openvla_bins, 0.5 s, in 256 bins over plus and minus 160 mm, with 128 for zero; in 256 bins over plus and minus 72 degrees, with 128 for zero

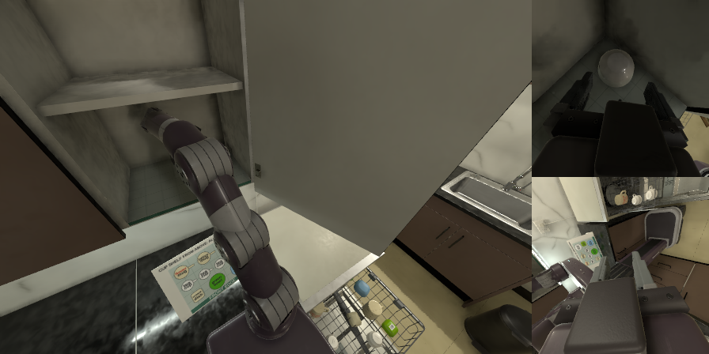R 503 634 193, -34 15 93, 35 94 -2, 42. L -228 -119 701, 34 15 93, 88 30 -37, 94. Base. Head 60 40. Camera 1878, 0 -77 -64

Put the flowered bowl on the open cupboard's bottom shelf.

128 128 128 128 128 128 114 139 120 162 128 128 128 255 128 128 128 128 128
